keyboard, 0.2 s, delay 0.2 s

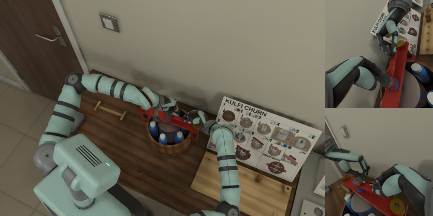R 63 1118 594, -84 53 13, 16 0 99, 1, tips 13 33 104, 18 46 105, 4 47 105. L -7 1120 633, 0 100 0, -87 0 -50, 0, tips 8 -47 95, 18 -46 103, 4 -52 104. Base. Camera 1352, -3 86 50, 100 4 0

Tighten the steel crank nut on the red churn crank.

R> z2 L> thumb 1 -2 -1 index 0 1 1 middle 0 2 0
